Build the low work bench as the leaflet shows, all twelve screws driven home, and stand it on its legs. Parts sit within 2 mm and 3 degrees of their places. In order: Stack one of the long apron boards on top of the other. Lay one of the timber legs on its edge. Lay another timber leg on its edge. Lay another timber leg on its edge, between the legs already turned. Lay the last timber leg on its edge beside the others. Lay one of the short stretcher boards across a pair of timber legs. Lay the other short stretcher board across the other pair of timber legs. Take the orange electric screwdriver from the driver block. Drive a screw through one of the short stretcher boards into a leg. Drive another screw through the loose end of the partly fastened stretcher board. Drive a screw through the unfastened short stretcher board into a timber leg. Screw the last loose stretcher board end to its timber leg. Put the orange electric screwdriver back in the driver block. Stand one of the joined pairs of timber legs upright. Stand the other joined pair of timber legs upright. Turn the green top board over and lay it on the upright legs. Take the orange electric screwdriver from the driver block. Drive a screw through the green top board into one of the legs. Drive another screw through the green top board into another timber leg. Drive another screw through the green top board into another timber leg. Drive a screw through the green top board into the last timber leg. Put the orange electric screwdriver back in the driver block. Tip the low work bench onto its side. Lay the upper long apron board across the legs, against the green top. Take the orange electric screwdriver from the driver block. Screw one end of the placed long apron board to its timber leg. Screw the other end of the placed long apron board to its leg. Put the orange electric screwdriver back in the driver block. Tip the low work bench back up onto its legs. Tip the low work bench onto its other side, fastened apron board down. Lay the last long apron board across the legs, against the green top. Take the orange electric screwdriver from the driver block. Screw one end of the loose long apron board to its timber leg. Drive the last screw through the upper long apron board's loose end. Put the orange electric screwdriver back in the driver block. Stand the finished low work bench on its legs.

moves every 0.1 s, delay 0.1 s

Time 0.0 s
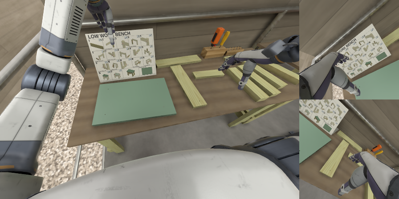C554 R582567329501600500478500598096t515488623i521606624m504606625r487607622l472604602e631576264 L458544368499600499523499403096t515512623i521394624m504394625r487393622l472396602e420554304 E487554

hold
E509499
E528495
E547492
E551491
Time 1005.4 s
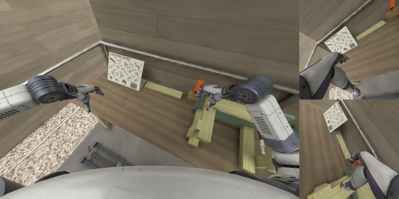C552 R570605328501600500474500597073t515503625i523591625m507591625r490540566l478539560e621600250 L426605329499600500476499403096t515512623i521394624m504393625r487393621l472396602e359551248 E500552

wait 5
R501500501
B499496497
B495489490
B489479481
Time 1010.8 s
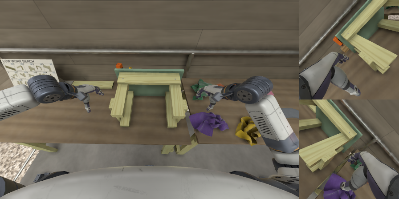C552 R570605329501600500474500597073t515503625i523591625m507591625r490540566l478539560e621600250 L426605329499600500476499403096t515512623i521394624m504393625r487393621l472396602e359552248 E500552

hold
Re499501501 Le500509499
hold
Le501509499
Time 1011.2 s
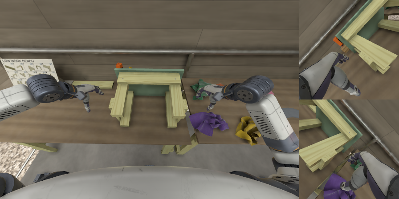C552 R570604329501600500474500597073t515503625i523591625m507591625r490540566l478539560e621600251 L426604329499600500476499403096t515512623i521394624m504393625r487393621l472396602e359553248 E500552

Le502512500
hold
Le502511500
Le501514498
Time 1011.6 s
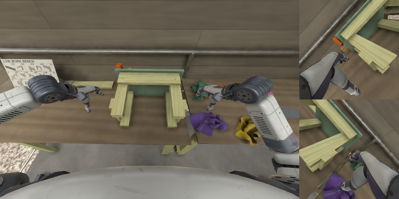C552 R570605329501600500474500597073t515503625i523591625m507591625r490540566l478539560e621600250 L426605329499600500476499403096t515512623i521394624m504393625r487393621l472396602e359557248 E500552

Le502515499
Le503518499
Le504520500
Le505524499
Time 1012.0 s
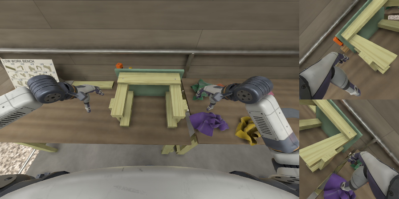C552 R570605329500600500474500597073t515503625i523591625m507591625r490540566l478539560e621600250 L426605329499600500476499403096t515512623i521394624m504393625r487393621l472396602e360563248 E500552

Le507528500
Le510534500
Le511532501
hold
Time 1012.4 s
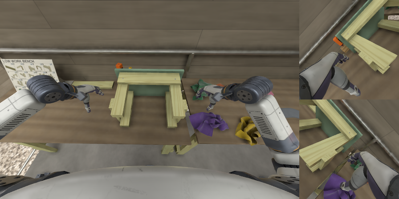C552 R570605329500600500474500597073t515503625i523591625m507591625r490540566l478539560e621600250 L426605329499600500476499403096t515512623i521394624m504393625r487393621l472396602e363574247 E500552

hold
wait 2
Rt500499500i500501500
Rt500495500i499506500m499503500r500498507l501500502
Rt500490500i498511500m499508500r499505532l502498517
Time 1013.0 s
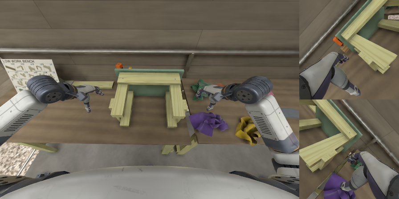C552 R570605329501600500474500597074t515502625i523591625m507591625r490540566l478539560e621600250 L426605329499600500476499403096t515512623i521394624m504393625r487393621l472396602e364579247 E500552

Rt500488499i498512499m498513500r496535553l499515542
Rt500490498i499508498m498512499r498562545l493550544
Rm499507500r499555521l492562523
Rr501528502l494545500
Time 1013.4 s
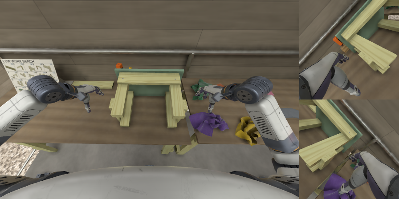C552 R570605329501600500474500597096t515489623i522605624m504605625r487585624l475570609e621600250 L426605329499600500476499403096t515512623i521394624m504393625r487393621l472396602e364579247 E500552

Rr500513498l499520493
Rl500509496
hold
hold
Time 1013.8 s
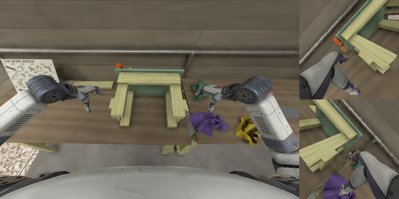C552 R570605329501600500474500597096t515487623i522606624m504606626r487606622l472604602e621600250 L426605329499600500476499403096t515512623i521394624m504393625r487393621l472396602e364579247 E500552

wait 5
R500500503498502502500t500507502i499495502m500496500r500497500l500498501 L500500503498498498500t500494501i500505501m500504500r500504500l500502501
R499500506496504504500t500510502i499490502m500488500r500489500l501492504 L500500507496496496500t500490501i500509501m500512500r500512500l500508504
R499500512492508507500 L499500513492493494500
R500501516489511509500t500505500i500495500m500496500r500496500 L498500518489490491500t499495500i500505500m500505500r500505500
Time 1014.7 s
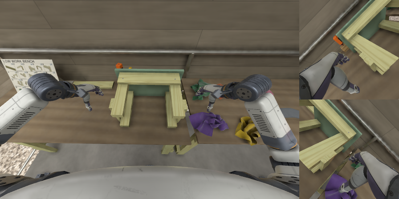C552 R570605330497600496478503598088t515495625i521598626m504598626r487599622l472599605e620601252 L426605331502600496480497402088t516505624i521402625m504401625r487401622l472401605e365580249 E500552

R501500521486514512500t500503501r500498500l500498501 L498500523486486488500t499494501i500503500r500502500
R500501523485516513500t500521501i500490501m500495500 L498501524484484487500t500499500m500501500l500502501
R501500524484517514500t500507501i500496501m500498500e494493527 L497501525483483486500
R502501523484517515500t501522499i500489501m500494500e498489523 L496500524484484486500l500501500
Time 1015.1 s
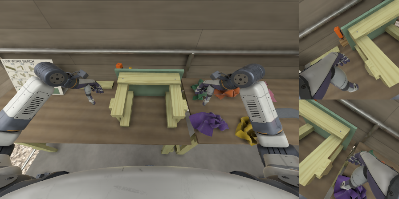C552 R569605338478595479496520598069t515508626i521590626m504594626r487595622l472596606e616601263 L426605339522595478497478402080t515500624i521406625m504404625r487405621l472404607e371586260 E500552

R504501523483517515500t500489498i500505499m500502500e501485520 L497501524484484486500t500501500l500499500
R503502523483517515500e497489520 L498502524484483486500l500499500
R503502524484517514500e495491519 L497502525483483486500
R502504524484517514500e495492518 L497503525483483486500
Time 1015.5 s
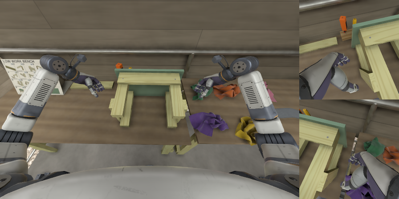C552 R570605347452581466512544589076t515503625i521593626m504594626r487595622l472596606e615596272 L425605349547581465512455411081t515501624i521406625m504405625r487405621l472404606e377589271 E500552

R501503523484518515500e493494517 L498503524483483486500
R500503522484518515500t500499500e489498517 L500504523483483486500
R498504522484517515500 L501503522484483486500
R497506523484517514500 L503504522484483486500
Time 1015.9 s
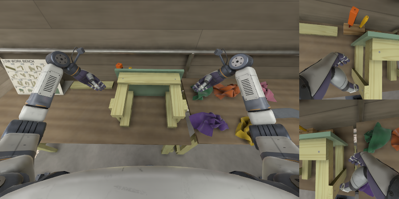C552 R569605357428560464520567572080t515499624i521594625m504595626r487595622l472596606e612594279 L425606358570560462520432429081t515501624i521406625m504405625r487405621l472404607e384590280 E500552

R495506522483517514500 L506506522484484486500
R493506521483518514500 L510507522483483485500
R490506521483518515500 L512507522483483486500
R488507520484517515500 L513507522483483486500
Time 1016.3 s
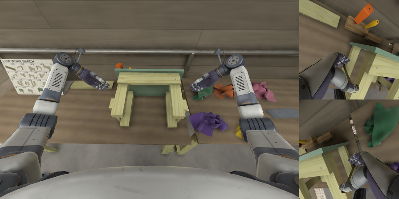C552 R566607366411536472519585549081t515499624i521594625m504595626r487595622l472596606e605595286 L429607367588535469518414452081t515501624i521406625m504405625r487405621l472404607e391590288 E500552

R487507520484517515500 L513507521483483486500
R486508519484517514500 L513508520484483486500
R487507518485516513500 L513506518485485487500
R489505515487513511500 L512506515487487489500
